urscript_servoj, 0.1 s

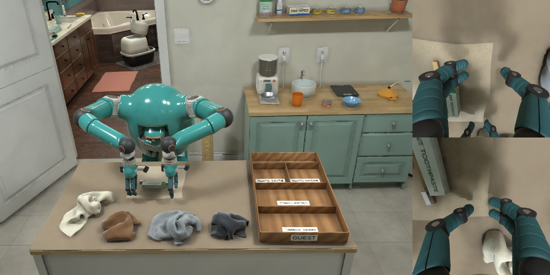R joints 133 39 -97 76 110 -78 60, 574 -14 837, 0 0 -100, 100 3 0, 24, tips 0 -21 145, 12 20 147, -12 20 147. L joints 126 63 -91 93 -77 81 58, 561 166 837, 0 0 -100, 100 5 0, 55, tips 0 42 146, 12 -30 147, -12 -29 147. Torso joints 337. Base. Camera 1940 464 1878, -87 -9 -48, -8 100 -3
servoj([2.3200, 0.6767, -1.6890, 1.3202, 1.9150, -1.3697, 1.0389]) # right
rq_move(206) # right
set_thumb([0.000, -0.021, 0.145]) # right
set_index([0.012, 0.020, 0.147]) # right
set_middle([-0.012, 0.020, 0.147]) # right
servoj([2.1915, 1.1010, -1.5812, 1.6238, -1.3459, 1.4170, 1.0184]) # left
rq_move(144) # left
set_thumb([0.000, 0.042, 0.146]) # left
set_index([0.012, -0.030, 0.147]) # left
set_middle([-0.012, -0.029, 0.147]) # left
set_torso([0.337])
set_base([0.000, 0.000, 0.0000])

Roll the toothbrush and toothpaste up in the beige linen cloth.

servoj([2.3028, 0.6737, -1.6920, 1.3260, 1.9007, -1.3530, 1.0445]) # right
set_index([0.012, 0.021, 0.147]) # right
set_middle([-0.012, 0.021, 0.147]) # right
servoj([2.1726, 1.0947, -1.5857, 1.6167, -1.3609, 1.3983, 1.0141]) # left
rq_move(177) # left
set_thumb([0.000, 0.030, 0.146]) # left
set_index([0.012, -0.025, 0.147]) # left
set_middle([-0.012, -0.024, 0.147]) # left
